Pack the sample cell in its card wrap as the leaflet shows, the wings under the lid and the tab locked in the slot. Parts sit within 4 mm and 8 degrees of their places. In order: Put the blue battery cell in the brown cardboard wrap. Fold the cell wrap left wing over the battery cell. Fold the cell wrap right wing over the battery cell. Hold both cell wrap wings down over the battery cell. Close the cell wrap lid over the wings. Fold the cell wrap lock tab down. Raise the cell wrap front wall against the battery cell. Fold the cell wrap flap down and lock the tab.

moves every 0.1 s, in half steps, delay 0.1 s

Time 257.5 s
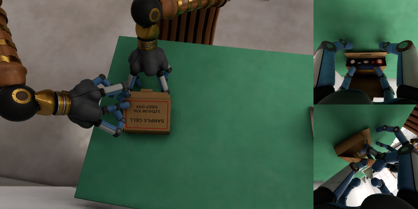C567 R474645310569568525563426524018t500497680i534500633m500535632r466500632e395564387 L491664332496592460575529559106t500566679i566500679m503440679r440501679e579617417

R505514515499496504500 L504492546m497495500r496500500
R505518515499496504500 L505490548m497494500r495499500
R507522515499496504500t500501500 L506492546500496500500m497494500
R506526513497496507500t500502500e505500493 L504490532503486504500r497499500
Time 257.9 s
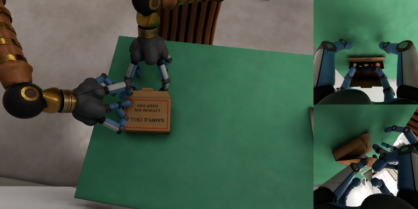C567 R475648313567570526565428526018t500497680i534500633m500535632r466500632e395565388 L492663342496592461575529560110t500566679i566500679m501436679r436501679e581617422

R504528513497494507500t500503499 L501490516505478507500
R504526511497494505500 L499490508508472509500
R503524508499496504500t500503498 L501488508508470509500
R503520508499498504500t500499501 L501486508506472509500
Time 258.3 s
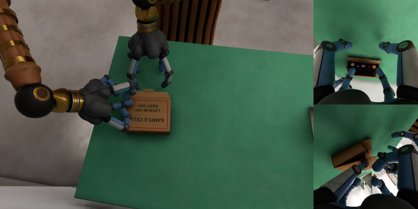C567 R475654316563573528566431530014t500501678i534500633m500535632r466500632e396566388 L492661346498593464561530573112t500566679i566500679m500434679r434500679e581617422

R505516507499498504500t500498501 L502488510506472509500
R505512507499498504500t500498501 L504490511508472509500
R503510506498498502500t500500499 L501490508508472509500
R503508504498498502500t500498501 L501488508506472509500
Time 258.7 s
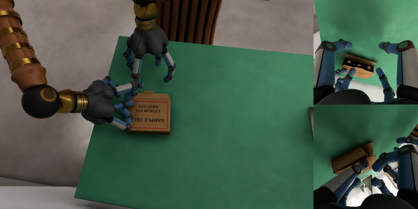C567 R476658317561574528568433531014t500502678i534500633m500535632r466500632e397567387 L492658348499595468542529586112t500566679i566500679m500434679r434500679e580617420

R502508502t500497502 L501488508506472509500
R502508502t500496502 L504488509506472509500
R502508502 L502488510506472509500
R502508502t500496502 L502490510508472509500
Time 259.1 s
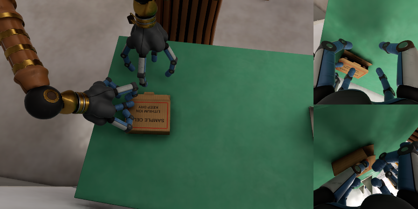C567 R476660317560575528568434532014t500502678i534500633m500535632r466500632e398568387 L491656349498596472520528594112t500566679i566500679m500434679r434500679e579617419

R503510504 L503490508508474509500
L503494506503484506500
R505506503t500491504
Rt500491505
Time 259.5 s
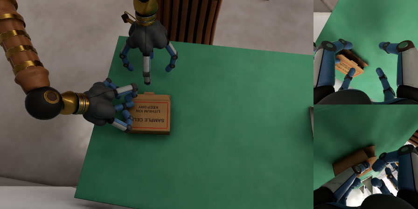C567 R475661317560575528568434532010t500505676i534500633m500535632r466500632e398568387 L491654351498597475504525597112t500566679i566500679m500434679r434500679e578617418

Rt500489506
Rt500489506
Rt500487507
Rt500486507 Lt500495501i498500501m500501501r502500501
Rt500485508 Lt500473505i494498505m500509506r507499505
Rt500484508 Lt500446501i480496509m500518509r520498509
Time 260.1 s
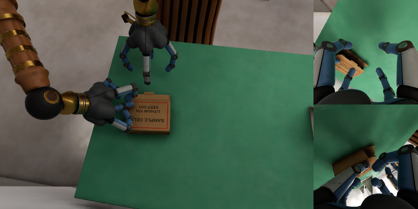C567 R475661317560575528568434532011t500504676i534500633m500535632r466500632e398568387 L491654351498597475504525597109t500563680i566500680m500434679r435500680e578617418

Rt500483508 Lt500427488i471495509m499526509r528497509
Rt500485507 Lt500434477i471496505m499522506r528497505
Rt500483508 Lt500460480m499519502
Rt500482509 Lt500480485
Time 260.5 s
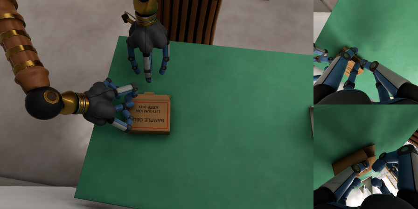C567 R475661317560575528568434532012t500504676i534500633m500535632r466500632e398568387 L491654351498597475504525597005t500482668i539495690m499457691r461497690e578617418

Rt500481509 Lt500493494i494500498m500509498r506500498
Lt500504503i489502490m501509490r511501490
Rt500480509 Lt500511508i495504470m501509471r505503471
Lt500526517i500505452m501502451r496503452
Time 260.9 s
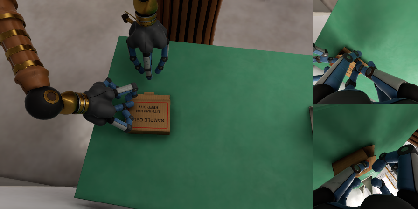C567 R475661317560575528568434532012t500503677i534500633m500535632r466500632e398568387 L491654351498597475504525597000t500475662i521497677m499471681r479497678e578617418

Lt500523515i512503456m501495451r489503458
Rt500479510 Li514502474m500501464r489501476
Lt500507504m500495491r493500493
Rt500478510 Li505500497m500498497r496500496
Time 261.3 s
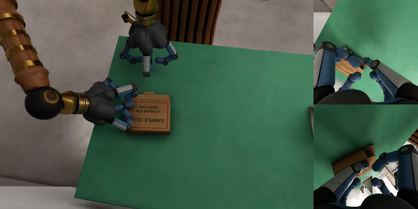C567 R475660317560575528568433532013t500503677i534500633m500535632r466500632e398568387 L491654351498597475504525597010t500497677i531500634m500467634r469500636e578617418

Rt500477510 Lr498500496
L503498495500500502500
Rt500476510 L502500487499498504500
Rt500476510 L502500479499498506500
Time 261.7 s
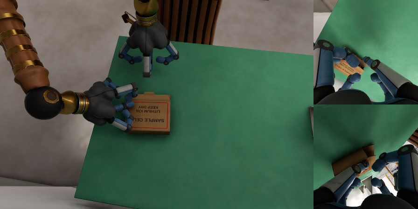C567 R476660317560575528567433532013t500502678i534500633m500535632r466500632e398568387 L491654350497597475504525597014t500500679i535500632m500466632r466500632e578617418

Rt500475510 L503502473498500509500
L502504469498500511500
L504504467496500513500
Rt500476511 L504504465496500513500
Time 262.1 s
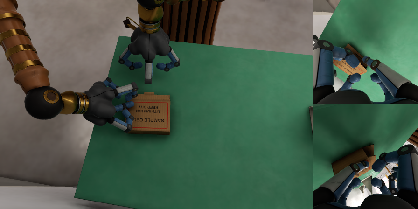C567 R476660317560575528567433532014t500501677i534500633m500535632r466500632e398568387 L491655343491596474501527596014t500500679i535500632m500466632r466500632e579617418

Rt500476511 L502506465496500511500
Rt500477511 L502506467496500511500
Rt500476510 L503508471496500511500
Rt500475510 L504510475496500511500
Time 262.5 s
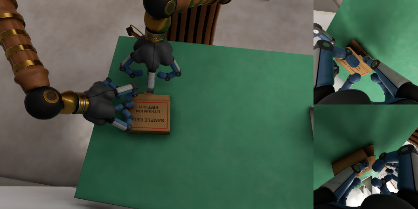C567 R476660317560575528567433532013t500502678i534500633m500535632r466500632e398568387 L491656336483594471499529596014t500500679i535500632m500466632r466500632e581617419

L505510481498500509500
Rt500476511 L504508489497500507500
Rt500477510
L502500500
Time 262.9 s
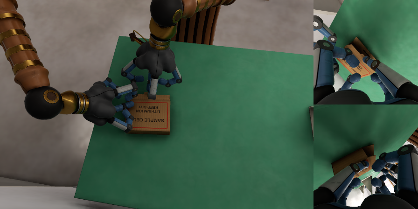C567 R476660317560575528567433532014t500501677i534500633m500535632r466500632e398568387 L491659332478593470497531595014t500500679i535500632m500466632r466500632e582617420

Rt500477510
Rt500474512
Rt500473512 L502500500502500500500
Rt500475511 L503506495506500501500
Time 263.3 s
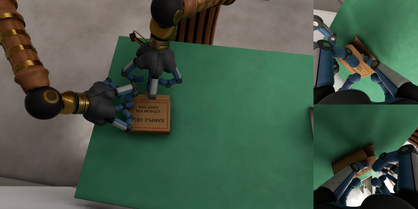C567 R476660317560575528567433532014t500501677i534500633m500535632r466500632e398568387 L491659332478593469497531595014t500500679i535500632m500466632r466500632e582617420

Rt500477510 L503510493506502501500
Rt500478510 L504514497504502499500
Rt500479510 L502516502
Rt500478510 L502518502
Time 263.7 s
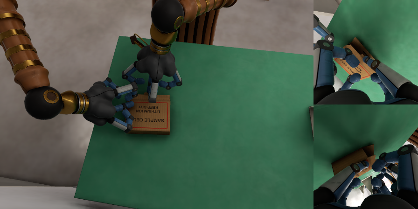C567 R476660317560575528567433532014t500502677i534500633m500535632r466500632e398568387 L491661331478594473498527596014t500500679i535500632m500466632r466500632e581617419

Rt500477510 L500518502t500501500
Rt500476510 L500518500
L500518500
Rt500476510 L502518500t500504502
